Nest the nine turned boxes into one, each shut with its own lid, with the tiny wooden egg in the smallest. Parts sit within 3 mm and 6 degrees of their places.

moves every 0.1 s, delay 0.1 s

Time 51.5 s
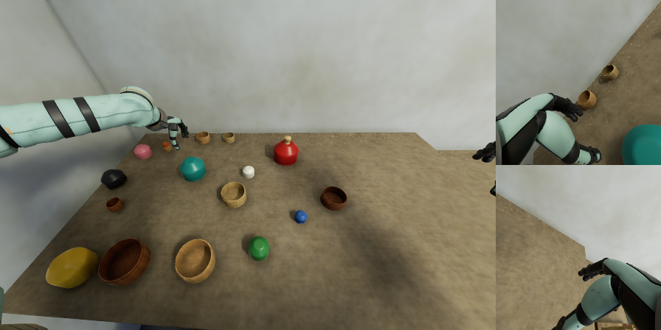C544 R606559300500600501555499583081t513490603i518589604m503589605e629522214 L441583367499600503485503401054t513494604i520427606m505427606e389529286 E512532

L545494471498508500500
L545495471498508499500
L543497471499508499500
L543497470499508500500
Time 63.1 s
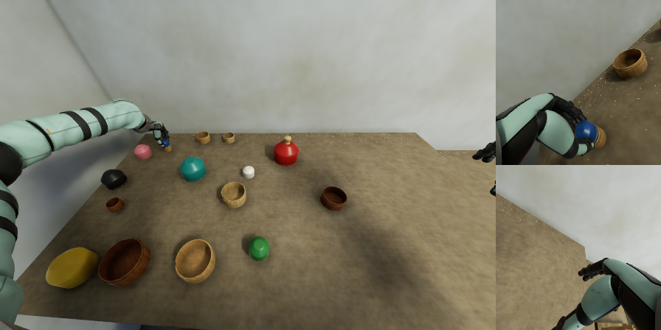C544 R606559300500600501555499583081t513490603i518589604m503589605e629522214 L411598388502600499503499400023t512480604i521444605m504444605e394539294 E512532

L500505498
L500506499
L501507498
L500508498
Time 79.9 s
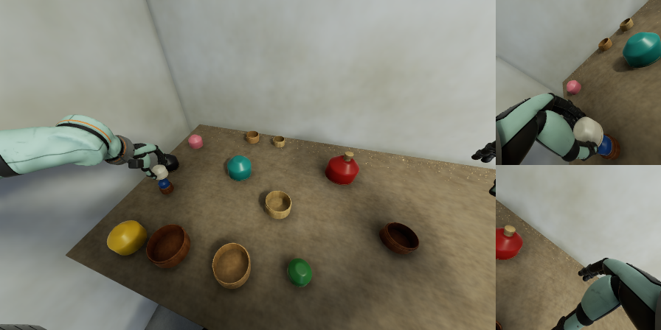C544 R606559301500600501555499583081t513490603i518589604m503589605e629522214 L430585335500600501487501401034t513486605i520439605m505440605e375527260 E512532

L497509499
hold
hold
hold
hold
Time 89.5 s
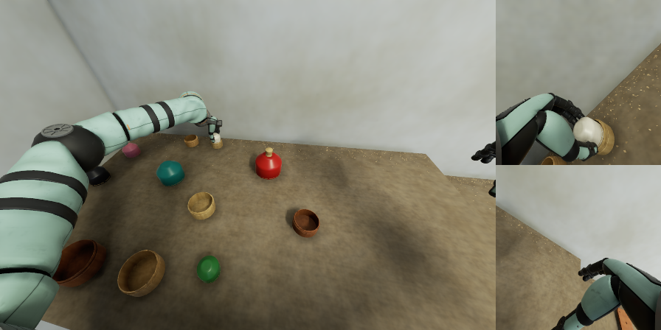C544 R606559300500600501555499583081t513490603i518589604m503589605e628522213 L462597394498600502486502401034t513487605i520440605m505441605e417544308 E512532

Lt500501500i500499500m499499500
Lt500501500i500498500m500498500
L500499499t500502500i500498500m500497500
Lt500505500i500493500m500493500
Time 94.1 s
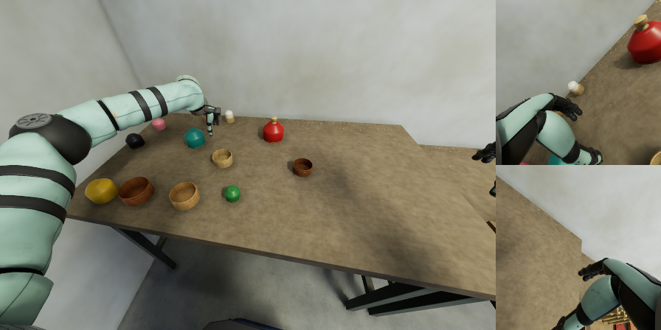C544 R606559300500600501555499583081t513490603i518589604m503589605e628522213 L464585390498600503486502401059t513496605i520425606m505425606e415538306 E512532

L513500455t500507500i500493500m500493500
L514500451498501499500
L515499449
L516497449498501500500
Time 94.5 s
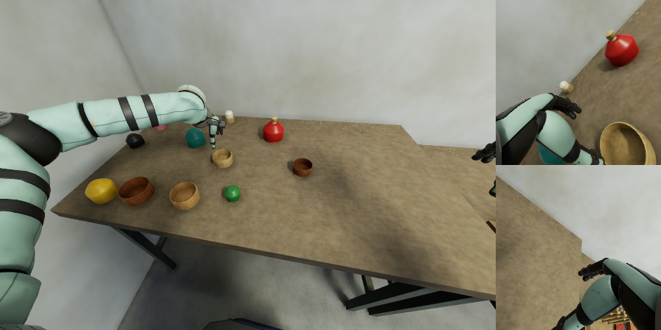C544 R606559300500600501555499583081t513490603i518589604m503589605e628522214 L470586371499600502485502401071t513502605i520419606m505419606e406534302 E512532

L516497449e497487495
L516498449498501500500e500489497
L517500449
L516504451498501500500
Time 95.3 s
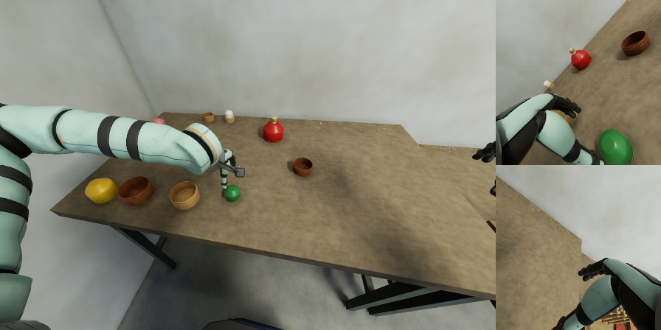C544 R606559300500600501555499583081t513490603i518589604m503589605e628522214 L483590330499600501483500401073t513503605i520418606m505418606e406528300 E512532

L500509496
hold
hold
hold
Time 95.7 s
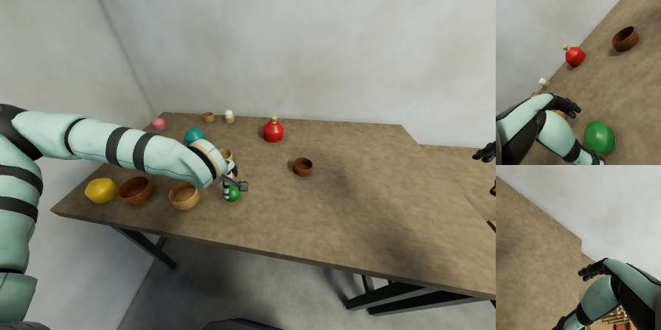C544 R606559300500600501555499583081t513490603i518589604m503589605e628522214 L484594327499600500483500401073t513503605i520418606m505418606e408531302 E512532

L499507498t500496500i500504500m500504500
L500515498499500499500
L499516498t500496500i500504500m500504500
L498514499t500497500i500503500m500504500
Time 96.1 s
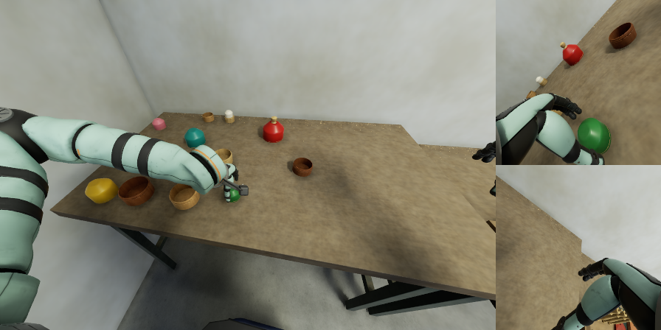C544 R606559300500600501555499583081t513490603i518589604m503589605e628522214 L484599327500600499483499401066t513500605i520422606m505421606e408533302 E512532

L499508499i499500500m500501500
Lt500493500i500503500m500503499
Lt500501500i500499500m500500499
Lt500496500i500502500m500503500
Lt500499500
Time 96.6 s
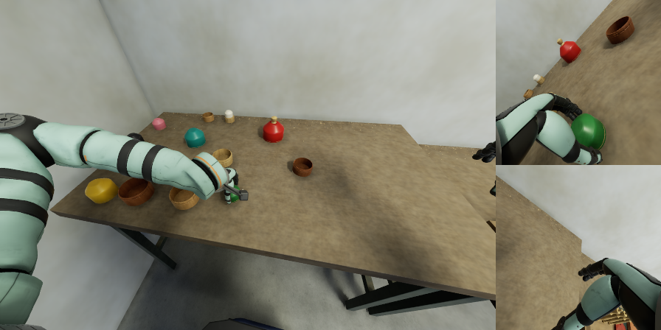C544 R606559300500600501555499583081t513490603i518589604m503589605e628522214 L484602327500600499483499401059t513496605i520424606m505424605e408536303 E512532

Lt500497499i500503499m500505500
Lt500497500i500503500m500505500
Lt500496500i500504500m500505500
Lt500495500i500505500m500505500
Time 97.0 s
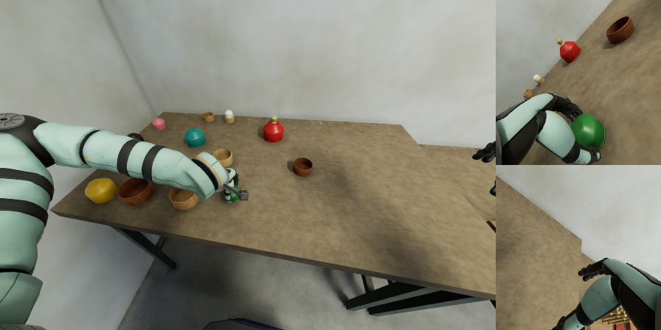C544 R606559300500600501555499583081t513490603i518589604m503589605e628522214 L484602327500600499483499401052t513493605i520427605m505429605e408536303 E512532

Li500505500m500505500
Lt500496500i500505500m501505500
Lt500501500i500505500m501500500
L499499499t500499500i500501500m500501500
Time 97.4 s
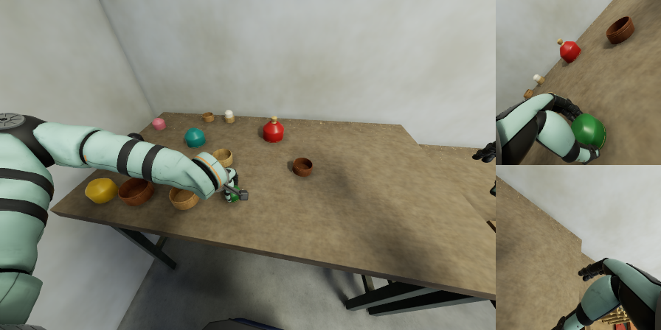C544 R606559300500600501555499583081t513490603i518589604m503589605e628522214 L484602327500600499483499401045t513490605i520432605m505433606e408536303 E512532

Lt500492499i500502500m500504499
Lt500484498i500505499m500507498
Lt501482497i499507499m500508498
hold
L499497499t501482497i499508499m500509498
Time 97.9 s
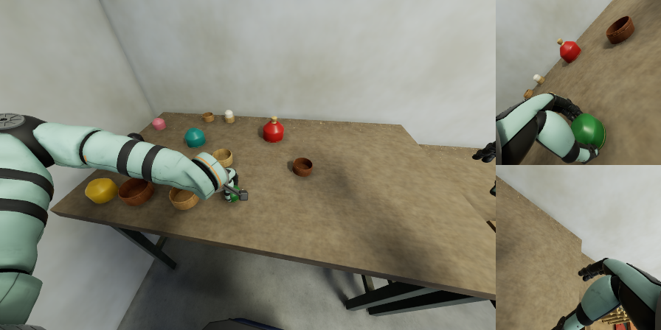C544 R606559300500600501555499583081t513490603i518589604m503589605e628522214 L484602327500600499483499401043t513489604i520433605m506434605e408536303 E512532

L499491499
L500483499
L499474499
L499469499
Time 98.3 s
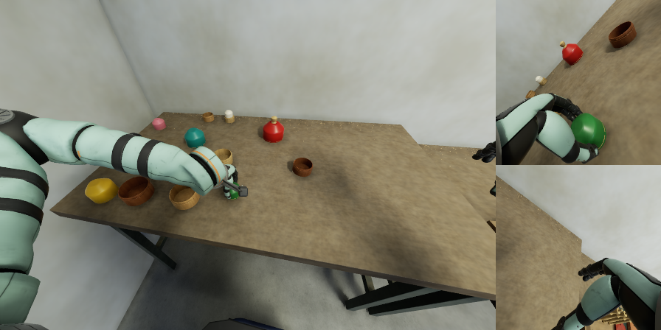C544 R606559300500600501555499583081t513490603i518589604m503589605e628522214 L484597327500600499483499401042t513488604i520433605m506434605e408534302 E512532

L499473499
L499480499
L499489499
hold
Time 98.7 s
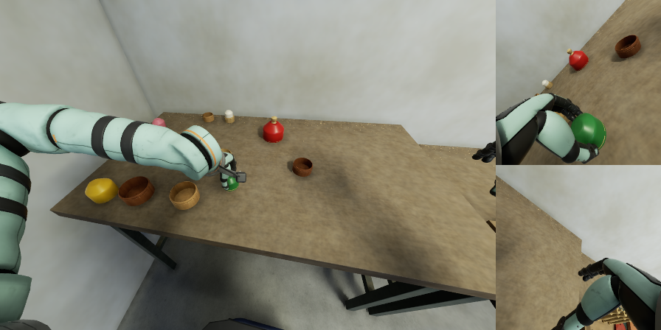C544 R606559300500600501555499583081t513490603i518589604m503589605e628522214 L484587327500600499483499401042t513488604i520433605m506434605e406527300 E512532

L500498499
L500498499
hold
B506504497
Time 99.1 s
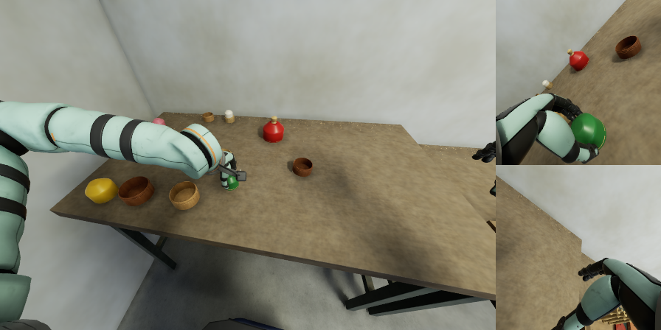C544 R606559300500600501555499583081t513490603i518589604m503589605e628522214 L484587327500600499483499401042t513488604i520433605m506434605e406527300 E512532

B517511492
B528518487
B538524483
B545529479
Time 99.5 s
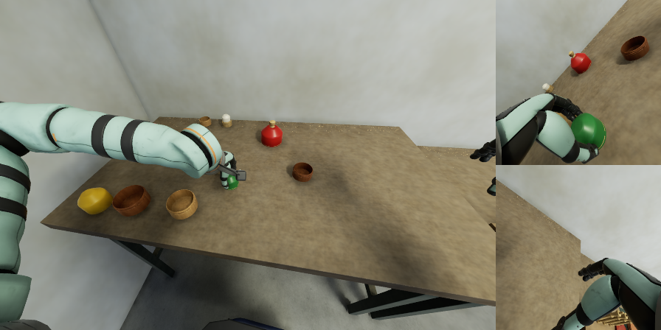C544 R605559302499600502555499583081t513490603i518589604m503589605e628522215 L483587328500600499483499401042t513488604i520433605m506434605e406527299 E512532

L499500502500500500500 B549531477
B550531477
B547530479
B541526481
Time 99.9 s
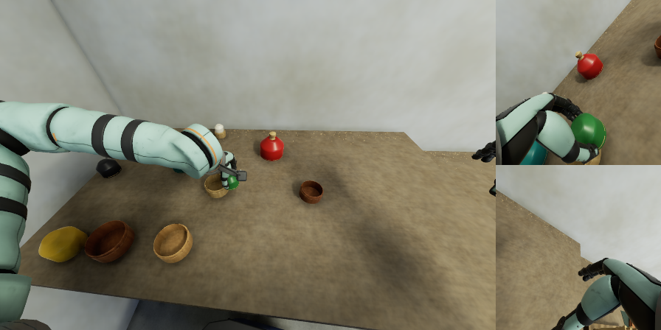C545 R606559300500600501556499583081t513490603i518589604m503589605e630521212 L484587327500600499483499401042t513488604i520433605m506434605e407527296 E512532

B533520485
B522514490
B510507495
L501496495
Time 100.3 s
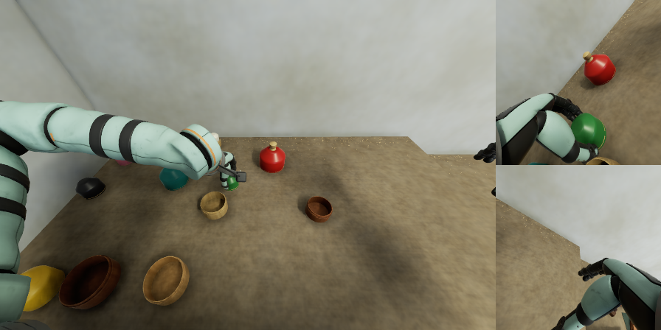C545 R606559299500600501555499583081t513490603i518589604m503589605e629521211 L484587326500600498483499401042t513488604i520433605m506434605e407526297 E512532

L501496495
hold
hold
hold
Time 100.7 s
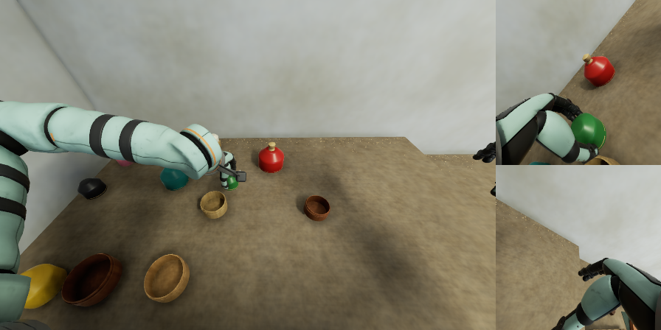C544 R606559301500600502555499583081t513490603i518589604m503589605e628522214 L484587327500600499483499401042t513488604i520433605m506434605e406527301 E512532

hold
hold
Lt502483497i499509499
hold
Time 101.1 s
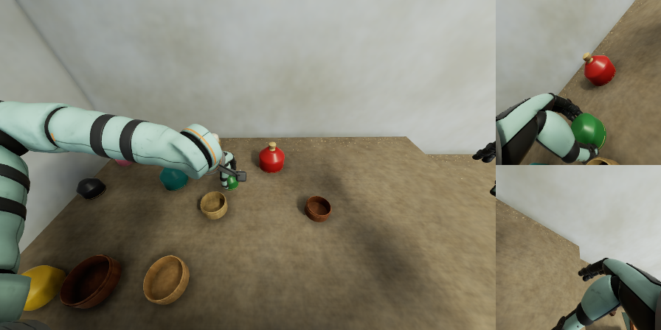C544 R606559300500600501555499583081t513490603i518589604m503589605e628522214 L484587327500600499483499401042t513488604i520433605m506434605e406527300 E512532

L499499500
L497499506
L494498514
L490496523500499500500
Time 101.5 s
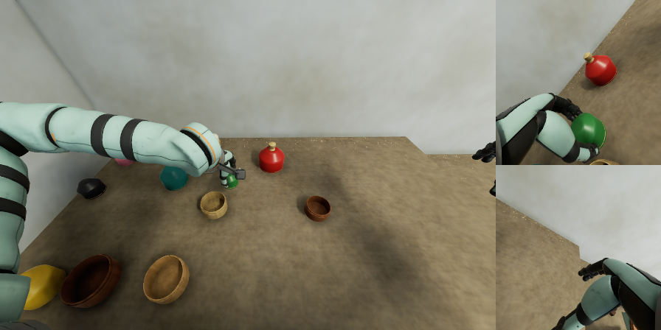C544 R606559300500600501555499583081t513490603i518589604m503589605e628522214 L483587329500600499483499401042t514488604i520433605m506434605e406527300 E512532

L486495532
L484494541
L483493547501499500500
L483491548501498500500
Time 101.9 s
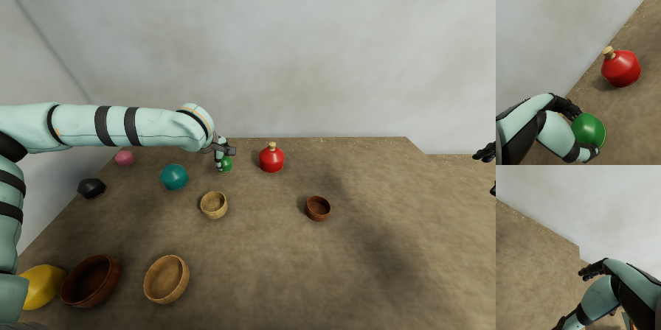C544 R606559300500600502555499583081t513490603i518589604m503589605e628522214 L477585345499600498484498401042t514488604i520433605m506434605e403529298 E512532

L482490547
L482490546501499500500
L482490546
L482492547502499500500
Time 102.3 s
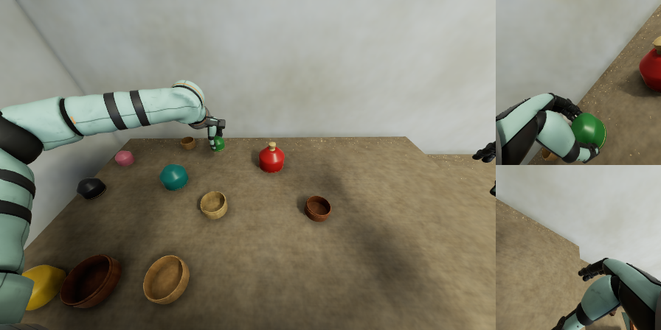C544 R606559300500600501555499583081t513490603i518589604m503589605e628522214 L470582366499600498486498401042t514488604i520433605m506434605e404532300 E512532

L482495546502498500500
L482501542
L485507537501499500500t500483497
L490511525
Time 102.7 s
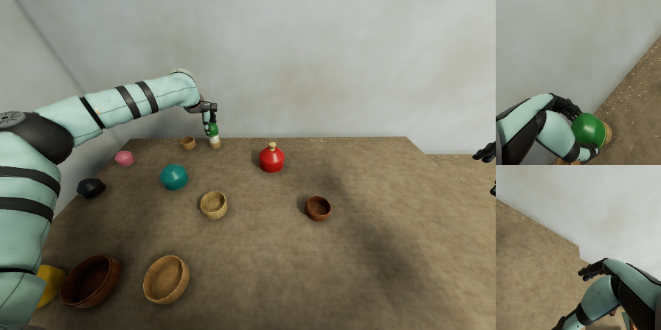C544 R606559300500600501555499583081t513490603i518589604m503589605e628522213 L462581386500600498488498401042t514488604i520433605m506434605e411536304 E512532

L495513511e509507505
L498508503
hold
L500499498
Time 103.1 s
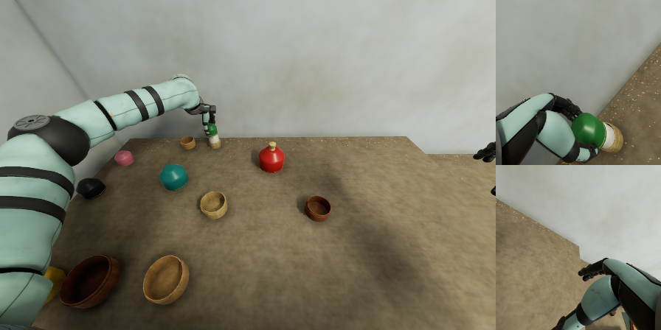C544 R605559300500600501555499583081t513490603i518589604m503589605e628522213 L460586392499600499488499401042t514488604i520433605m506434605e415539306 E512532

hold
hold
hold
L501503500
L502508501
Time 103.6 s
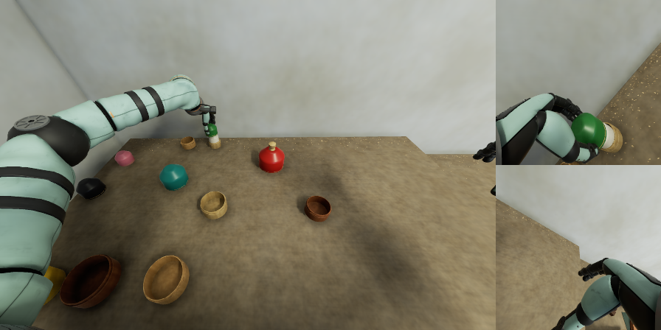C544 R606559300500600501555499583081t513490603i518589604m503589605e628522213 L460586392499600499488499401042t514488604i520433605m506434605e414539306 E512532

L501512500
L499514499
L499512499
L500509499
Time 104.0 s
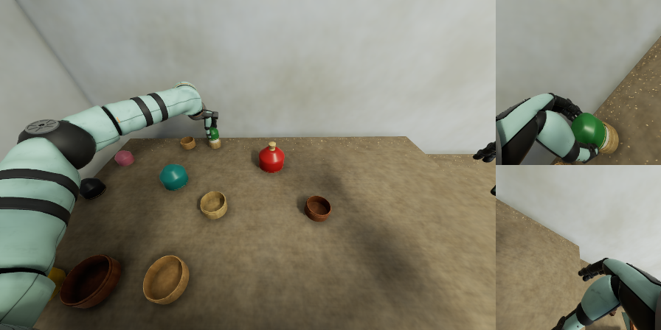C544 R605559300500600501555499583081t513490603i518589604m503589605e628522213 L460592392499600499488499401042t514488604i520433605m506434605e415541307 E512532

L500504499
hold
hold
L500499499t500480497i499511499m500510498
L501499499t501469492i498516497m499515496
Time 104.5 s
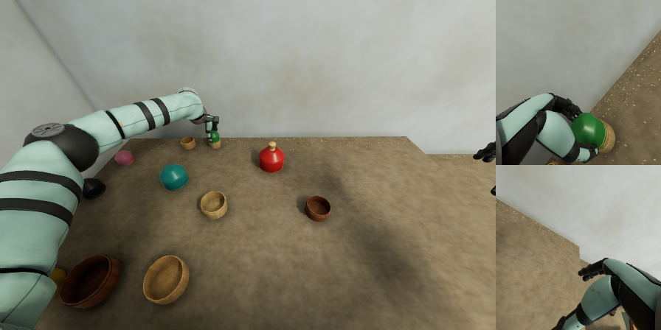C544 R605559300500600501555499583081t513490603i518589604m503589605e628522213 L460595392499600499488499401042t514488604i520433605m506434605e415543307 E512532

L501500499t502468491i498517497m499516495
L500501499t503466490i498518496m500517495
L499502499t503470492i498516497m500515496
L499503498t502476495i498513498m500512497
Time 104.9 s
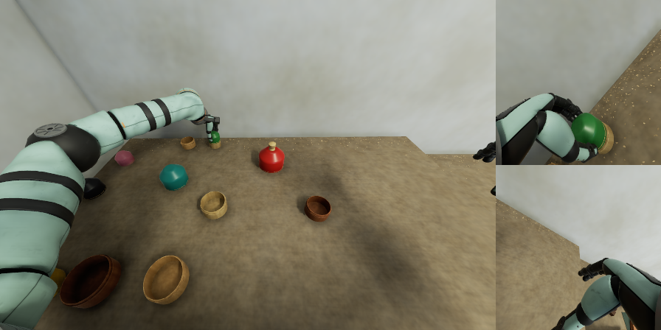C544 R606559300500600501555499583081t513490603i518589604m503589605e628522213 L461595393499600499488499401041t513488604i520434605m505435605e416543307 E512532

L499504498m500512497
L499506498t502474494i498514498m500513497
L499507498t503471492i498516497m500514496
L500509499t503468491i498518497m500516496
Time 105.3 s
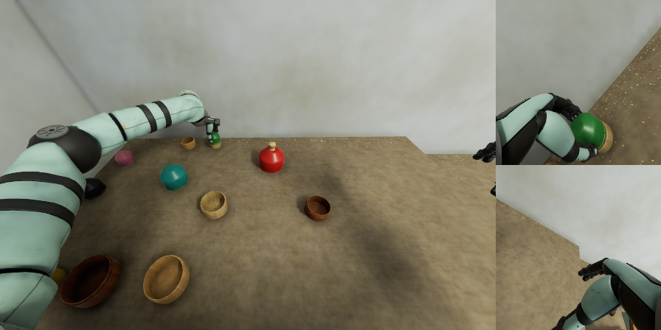C544 R606559300500600502555499583081t513490603i518589604m503589605e628522214 L461597393499600500488500401041t513488604i520433605m505435605e416544308 E512532

Lt503467490i498519496m500517495
Lt504467490
hold
hold
L499503499t504471492i499516497m501514496
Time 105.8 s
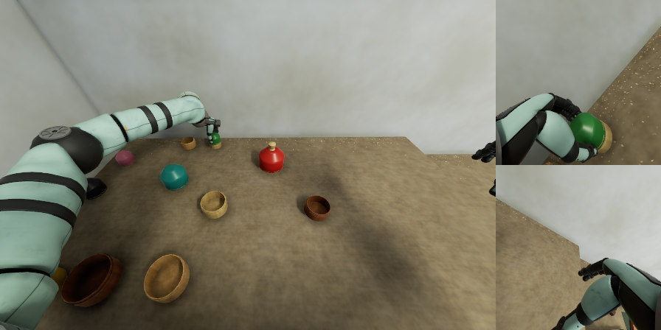C544 R606559301500600502555499583081t513490603i518589604m503589605e628522215 L461597393500600500488500401040t512487604i520434605m504435605e416545309 E512532

L499498499t504474494i499514498m501513497
L500492499t503476495i498513498m501511498
L500487499t503478495i498512498
L499483498t501482497i498510499m500509498
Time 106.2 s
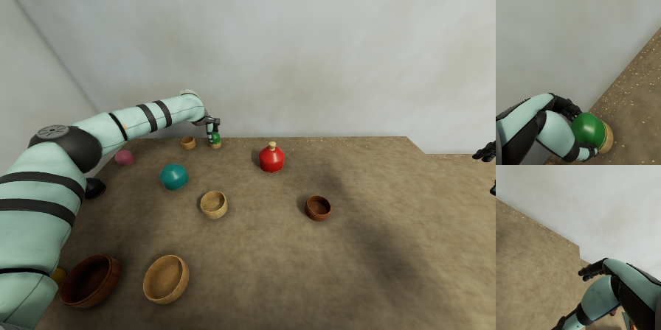C545 R606559300500600501555499583081t513490603i518589604m503589605e628522214 L461596393499600499488499401041t513488605i520433605m505435605e416544307 E512532

L499483497t501486498i499508499m501507499
L499489498
hold
Lm500507498
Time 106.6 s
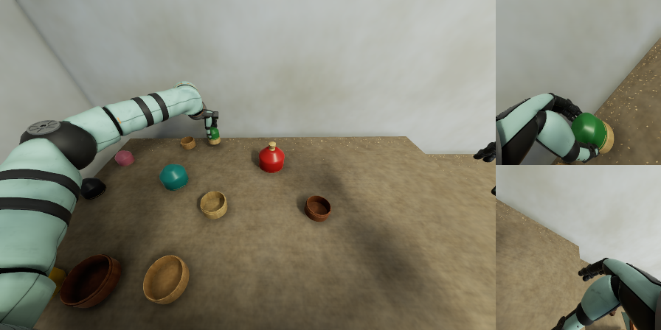C544 R606559300500600502555499583081t513490603i518589604m503589605e628522213 L461590393499600499488499401042t513489605i520433605m506435606e416541307 E512532

Lt501483498i499509499m500508498
L500498498t501481497i499510499
Lm500509498
hold
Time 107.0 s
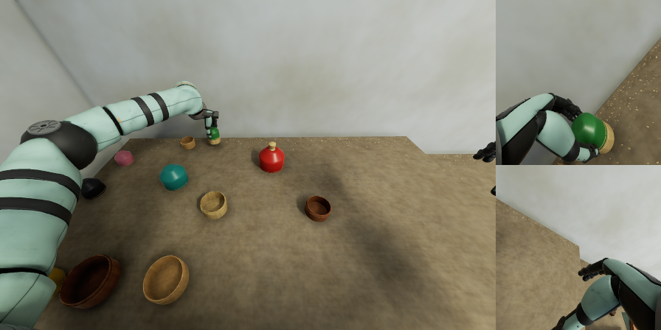C544 R605559300500600501555499583081t513490603i518589604m503589605e628522213 L461590392499600499488499401042t513489605i520434605m506435606e416541307 E512532

hold
L491496499m500508498
L482492500501500500500
L471487500
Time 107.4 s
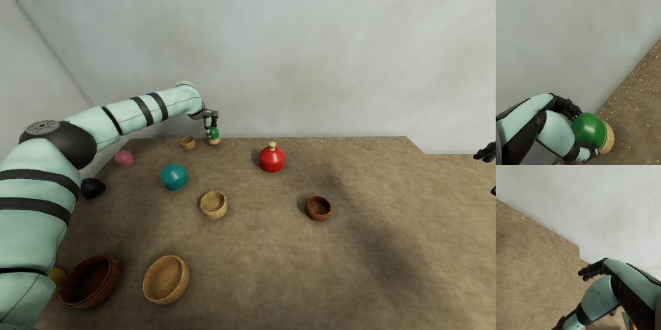C544 R605559300500600501555499583081t513490603i518589604m503589605e628522213 L459590392499600499488499401042t513489605i520434606m506435606e415541307 E512532

L463482500501499501500
L458481501
L457484502501500501500e487494492
L463493501501500501500
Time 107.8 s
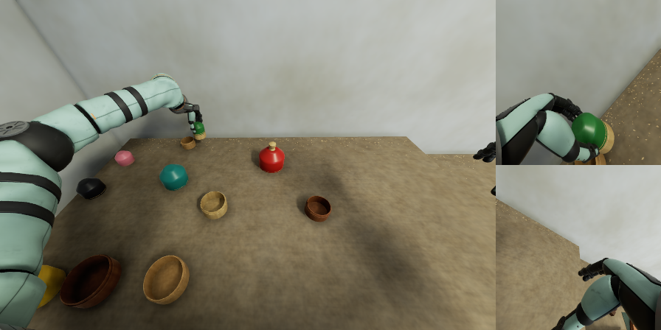C544 R606559300500600501555499583081t513490603i518589604m503589605e628522213 L444583393499600501489500401042t513489605i520434606m506435606e407539303 E512532

L473503500501499501500
L483511500
L492514500t501484497i498509498m500507498
L498508499t501486498i498507499m500506498
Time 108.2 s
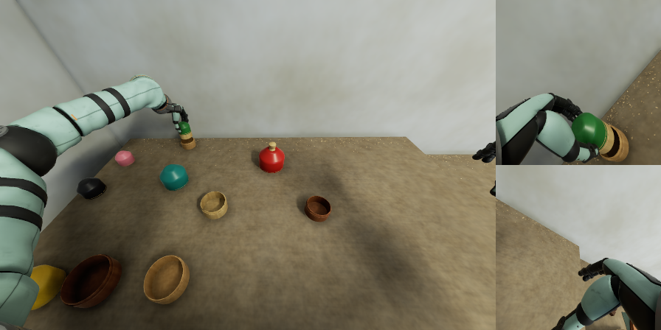C544 R606559300500600501555499583081t513490603i518589604m503589605e629522213 L432585394497600502489502401042t513489605i520434606m506435606e403540300 E512532

L500502498
Lt501485498
Lt501483498i499508499m500507499
Lt501482497i499509499m500508498
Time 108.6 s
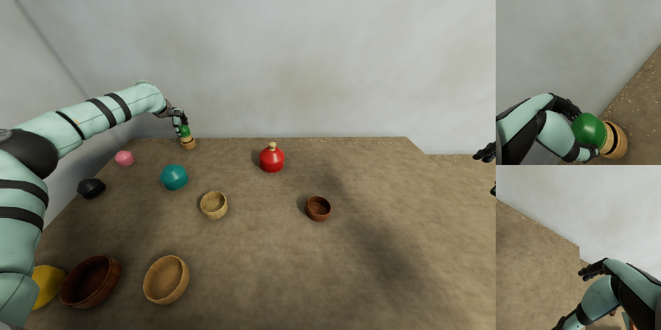C544 R606559300500600501555499583081t513490603i518589604m503589605e628522213 L431588394497600502489501401042t514489605i520434605m506435605e402541300 E512532

L500499499t501481497i499510499
L501502500500500499500
L501506500500500498500
L500511499
